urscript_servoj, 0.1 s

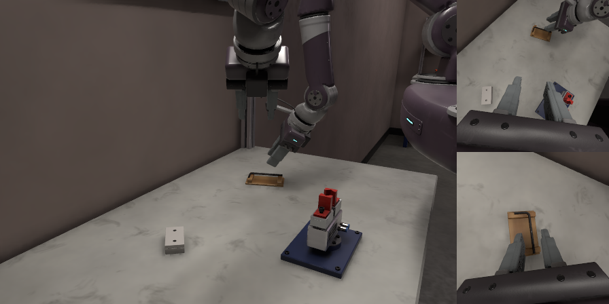R joints 1 39 37 113 17 -44 148, 437 -237 75, 54 -21 -82, 16 -93 34, 30. L joints 6 2 41 106 62 44 48, 402 88 265, 15 -60 -79, -97 -26 1, 40. Torso joints 840. Base. Camera 238 702 378, 32 -90 -29, -94 -33 0
servoj([0.0128, 0.6865, 0.6416, 1.9689, 0.2922, -0.7619, 2.5853]) # right
rq_move(174) # right
servoj([0.1009, 0.0308, 0.7134, 1.8538, 1.0780, 0.7635, 0.8419]) # left
rq_move(147) # left
set_torso([0.840])
set_base([0.000, 0.000, 0.0000])

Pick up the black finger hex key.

servoj([0.0013, 0.7470, 0.5810, 2.0218, 0.3305, -0.8402, 2.5701]) # right
servoj([0.1018, 0.0257, 0.7096, 1.8591, 1.0742, 0.7653, 0.8456]) # left
set_base([0.000, 0.000, 0.0006])
